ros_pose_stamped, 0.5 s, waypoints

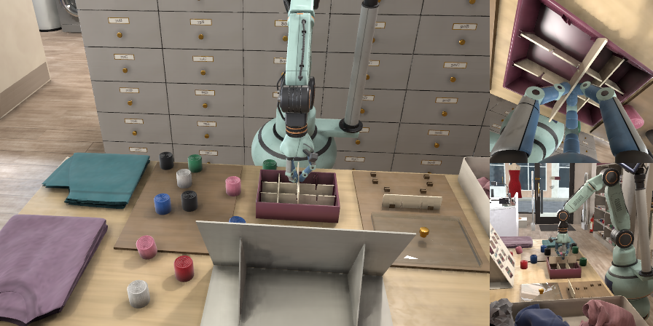R 334 13 91, -1 7 -100, 1 -100 -7, 1, tips 0 -10 146, 6 4 144, -6 4 144. Base. Camera 1454 -8 822, -85 -10 -52, -11 99 -1
pose: {position: {x: 0.3337, y: 0.0128, z: 0.0907}, orientation: {x: -0.999, y: -0.006, z: 0.005, w: 0.034}}
gripper: {position: 0.0007}
thumb: {thumb_x: 0.0000, thumb_y: -0.0100, thumb_z: 0.1455}
index: {index_x: 0.0064, index_y: 0.0044, index_z: 0.1441}
middle: {middle_x: -0.0057, middle_y: 0.0045, middle_z: 0.1444}
base: {forward: 0.0000, left: 0.0000, turn_left: 0.000}

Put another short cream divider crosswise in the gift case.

pose: {position: {x: 0.3341, y: 0.0132, z: 0.0794}, orientation: {x: -0.999, y: -0.006, z: 0.004, w: 0.034}}
gripper: {position: 0.0000}
thumb: {thumb_x: 0.0000, thumb_y: -0.0014, thumb_z: 0.1412}
index: {index_x: -0.0018, index_y: -0.0014, index_z: 0.1386}
middle: {middle_x: 0.0029, middle_y: -0.0014, middle_z: 0.1389}
